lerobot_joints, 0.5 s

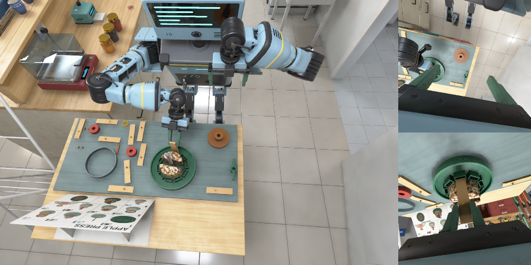R joints 133 28 -100 126 60 -92 107, 492 -96 145, 66 -10 -75, 14 99 -1, 27. L joints 152 29 -70 100 131 -116 87, 344 123 396, 0 0 -100, 0 100 0, 110. Torso joints 407. Base. Camera 893 87 1051, -45 -7 -89, -8 100 -4
{"right_j1.pos": 133.1, "right_j2.pos": 27.6, "right_j3.pos": -100.2, "right_j4.pos": 126.4, "right_j5.pos": 60.4, "right_j6.pos": -91.9, "right_j7.pos": 107.3, "right_grip.pos": 24, "left_j1.pos": 151.7, "left_j2.pos": 29.2, "left_j3.pos": -70.5, "left_j4.pos": 100.5, "left_j5.pos": 131.1, "left_j6.pos": -115.8, "left_j7.pos": 86.8, "left_grip.pos": 100, "t1.pos": 406.9, "forward.pos": 0.0, "left.pos": 0.0, "turn_left.pos": 0.0}

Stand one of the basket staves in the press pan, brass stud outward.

{"right_j1.pos": 132.6, "right_j2.pos": 27.6, "right_j3.pos": -100.7, "right_j4.pos": 126.9, "right_j5.pos": 59.0, "right_j6.pos": -92.0, "right_j7.pos": 108.0, "right_grip.pos": 0, "left_j1.pos": 151.7, "left_j2.pos": 29.2, "left_j3.pos": -70.5, "left_j4.pos": 100.5, "left_j5.pos": 131.1, "left_j6.pos": -115.8, "left_j7.pos": 86.7, "left_grip.pos": 100, "t1.pos": 406.9, "forward.pos": -0.2, "left.pos": 0.1, "turn_left.pos": 0.0}
